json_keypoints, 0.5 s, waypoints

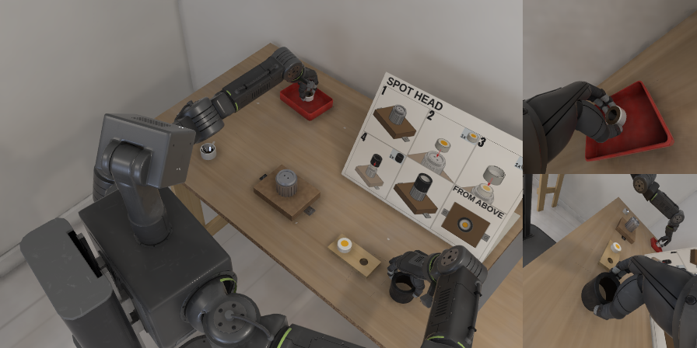R 475 -273 53, 0 0 -100, 0 100 0, 48, tips 12 8 104, 19 70 105, 5 69 105, -8 36 47, -18 35 43. L 740 355 38, 0 0 -100, -96 -30 0, 27, tips 13 -20 103, 20 -60 105, 5 -58 105, -9 -36 47, -18 -35 42. Base. Camera -114 -587 1156, 37 53 -76, 78 -62 -5
{"right": {"points": [474.6, -273.7, 172.6, 474.6, -307.6, 52.5, 474.5, -239.3, 52.6], "thumb": [12.1, 8.4, 104.3], "index": [19.1, 70.1, 105.4], "middle": [5.3, 68.6, 105.3], "ring": [-8.4, 36.0, 47.1], "little": [-18.2, 35.0, 42.5]}, "left": {"points": [740.2, 355.3, 157.7, 717.7, 348.6, 37.7, 762.3, 362.3, 37.7], "thumb": [12.9, -20.0, 103.5], "index": [20.3, -60.2, 105.4], "middle": [4.9, -58.3, 105.0], "ring": [-8.8, -35.7, 47.1], "little": [-18.3, -35.4, 42.4]}, "base": [0.0, 0.0, 0.000]}

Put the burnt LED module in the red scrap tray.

{"right": {"points": [474.7, -273.7, 172.7, 474.7, -300.1, 52.6, 474.6, -246.8, 52.7], "thumb": [13.8, 31.2, 100.4], "index": [18.9, 60.1, 104.6], "middle": [6.0, 57.4, 102.9], "ring": [-8.6, 35.4, 47.0], "little": [-17.9, 35.0, 42.4]}, "left": {"points": [740.1, 355.1, 145.8, 724.9, 350.6, 25.8, 755.2, 360.0, 25.8], "thumb": [15.6, -44.0, 94.7], "index": [18.1, -45.0, 101.2], "middle": [4.9, -50.3, 103.0], "ring": [-9.0, -35.9, 47.0], "little": [-18.0, -35.4, 42.2]}, "base": [-0.1, -0.1, 0.000]}
